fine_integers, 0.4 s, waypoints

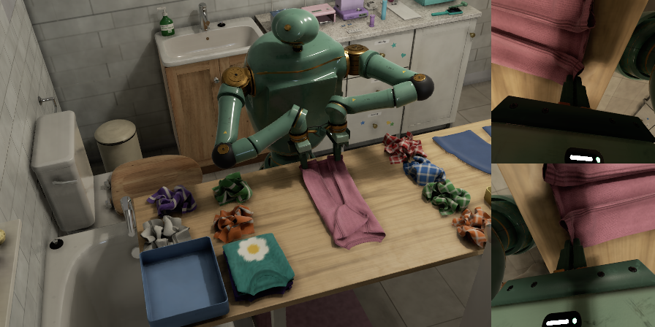R 333 -58 47, 9 11 -99, 100 -4 9, 4. L 334 74 49, 9 -2 -100, -99 4 -9, 3. Base. Camera 1745 -585 1243, -77 17 -62, 26 96 -7
33258,-5750,4672,-22446,-21703,-2219,392,33396,7425,4945,-21321,22265,-1162,349,0,0,0

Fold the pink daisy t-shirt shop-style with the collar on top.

38345,-6106,9672,-22593,-21767,-2458,387,37518,7333,9945,-21251,22060,-1543,363,5,-40,-1
